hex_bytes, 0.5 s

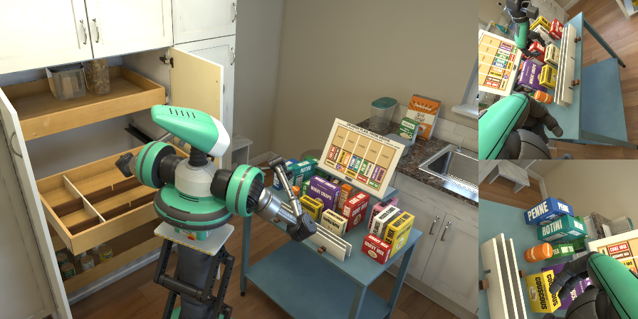R 273 1089 1619, 34 94 -6, 17 0 99, 24, tips 15 27 124, 23 66 125, 6 66 125, -10 40 65, -21 39 60. L -125 1018 1716, 5 98 20, -97 0 26, 13, tips 15 -27 124, 15 -66 125, 7 -43 74, -10 -41 66, -21 -39 59. Base. Camera 2153, 2 50 86, 100 -4 0

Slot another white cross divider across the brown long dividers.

800800800800800800BFE800800800800800800800800800800800800800800800800800800800800800DD18008008008008008008008008008008008008008008008297FB720
